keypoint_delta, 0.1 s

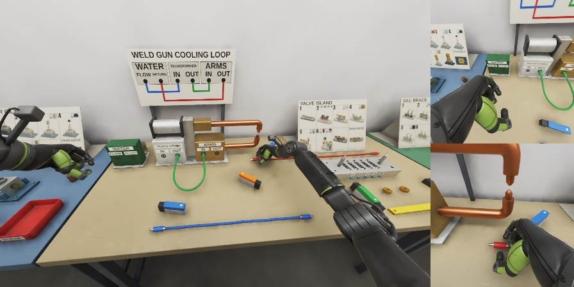R 224 502 594, -56 83 8, 15 1 99, 19, tips 17 23 106, 17 71 108, 6 44 74, -10 40 66, -22 39 60. L -358 300 306, 49 86 14, 48 -13 -87, 19, tips 17 -23 107, 17 -70 107, 6 -43 74, -10 -40 66, -21 -39 59. Base. Head -4 34. Camera 519, 0 56 83, 100 0 0

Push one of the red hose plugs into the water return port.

R501514508505499476494499486t500500500i500500500m500500500r500500500l500500500 L500500500502500497498501505t500500499i500500500m500500499r500500500l500500500 B500500500 E500500
